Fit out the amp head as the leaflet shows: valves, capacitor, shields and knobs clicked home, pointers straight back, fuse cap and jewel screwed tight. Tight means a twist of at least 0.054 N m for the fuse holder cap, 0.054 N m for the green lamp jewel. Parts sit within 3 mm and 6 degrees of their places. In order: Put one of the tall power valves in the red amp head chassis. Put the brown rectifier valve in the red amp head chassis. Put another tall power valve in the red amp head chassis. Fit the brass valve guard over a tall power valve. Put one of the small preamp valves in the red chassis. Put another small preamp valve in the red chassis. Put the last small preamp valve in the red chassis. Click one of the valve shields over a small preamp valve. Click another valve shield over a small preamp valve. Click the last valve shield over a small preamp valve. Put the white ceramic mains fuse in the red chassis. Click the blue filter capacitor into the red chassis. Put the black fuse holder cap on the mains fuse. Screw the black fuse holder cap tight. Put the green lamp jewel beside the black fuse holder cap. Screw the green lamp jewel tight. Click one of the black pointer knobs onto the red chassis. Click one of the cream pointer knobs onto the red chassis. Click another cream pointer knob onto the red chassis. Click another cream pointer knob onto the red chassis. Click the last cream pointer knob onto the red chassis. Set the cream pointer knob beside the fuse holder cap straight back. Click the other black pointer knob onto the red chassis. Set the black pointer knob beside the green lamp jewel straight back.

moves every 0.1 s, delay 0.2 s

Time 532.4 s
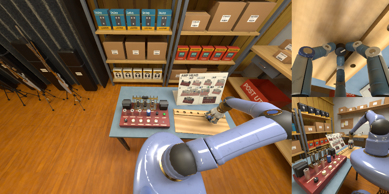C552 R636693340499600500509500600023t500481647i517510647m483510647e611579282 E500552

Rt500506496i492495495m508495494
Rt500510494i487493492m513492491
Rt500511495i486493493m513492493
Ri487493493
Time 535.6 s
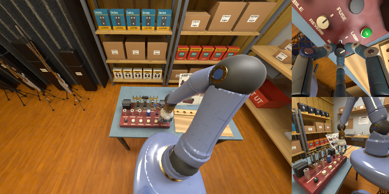C552 R535673329500600500591500541017t500483646i515509646m487508646e551538295 E500552

hold
hold
Rm505494497
hold
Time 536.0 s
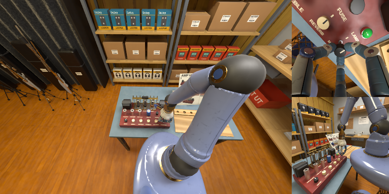C552 R535673329500600500591500541018t500482646i515508646m486508646e552538295 E500552

hold
R500501500
R500502500
R500503499500500501500
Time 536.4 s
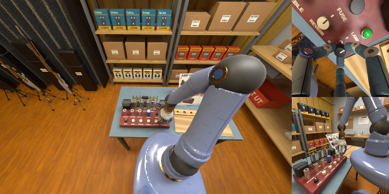C552 R535673329500600500591500541018t500482646i515508646m486508646e552538295 E500552

R500504499501500501500
R500504499501500501500
R499504499
R500504499
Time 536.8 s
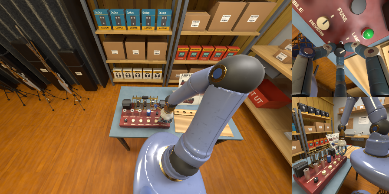C552 R535675329499600500591501541018t500482646i515508646m486508646e552539296 E500552

R501504501
R501504502
R501504502
R500504501
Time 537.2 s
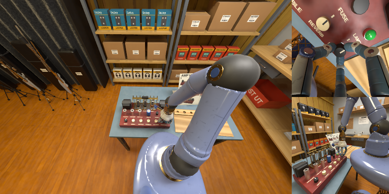C552 R535677328498600501591501541018t500482646i515508646m486508646e552540298 E500552

R500504500
R500504499
R500505499
R500505500
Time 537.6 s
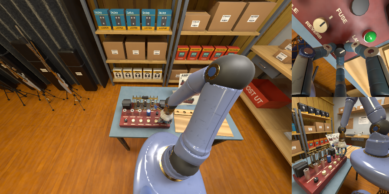C552 R535679329498600501591501541018t500482646i515508646m486508646e551541300 E500552

R500505500
R500505500
R500506500t500510495
R500499500t500511496i492492496m506493497
